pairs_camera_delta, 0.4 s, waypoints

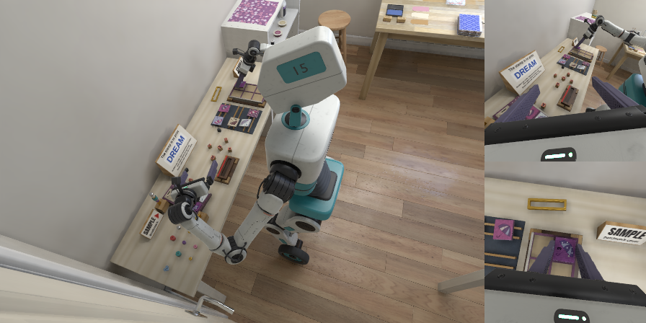R -16 -464 1617, -29 42 86, 35 -79 50, 51. L -169 32 1100, 11 -51 85, 90 -31 -31, 128. Base. Camera 1181, -12 -52 -85

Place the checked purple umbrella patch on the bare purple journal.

R: position x=+0 y=+2 z=+1 rotation rx=-0.1 ry=+0.2 rz=+0.4 grip=-7 | base forward=+0 left=+0 turn_left=+0.0
